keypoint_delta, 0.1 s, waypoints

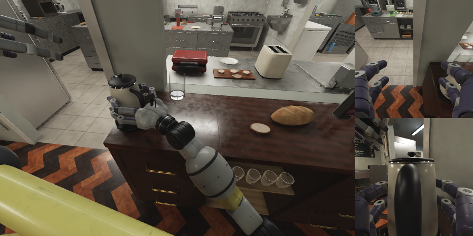R -241 391 572, -75 -7 65, 65 0 76, 120, tips 29 -77 234, 29 68 234, -29 74 234, -29 -83 235. L -533 158 556, 12 55 83, 99 0 -14, 170, tips 29 98 234, 29 -97 235, -29 -97 235, -29 98 234. Camera 1440, 0 68 74, 100 0 0

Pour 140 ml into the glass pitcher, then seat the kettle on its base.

R501500500508505509488506488t500526498i500461494m500460495r500543497 L499499499506501498497501501i500500501m500500500r500500500
